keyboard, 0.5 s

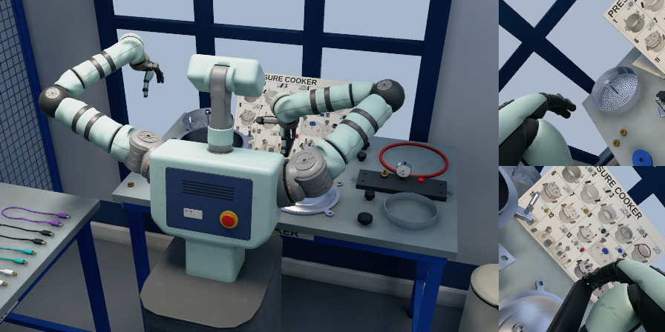R 111 894 1595, 0 100 0, 28 0 96, 81, tips 12 -15 101, 18 90 104, 4 89 105. L -328 782 1783, 0 100 0, -29 0 -96, 81, tips 13 22 97, 17 -100 97, 3 -101 99. Base. Camera 1924, -1 52 85, 100 1 0

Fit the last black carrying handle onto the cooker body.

R> x4 B 9 97 0.1
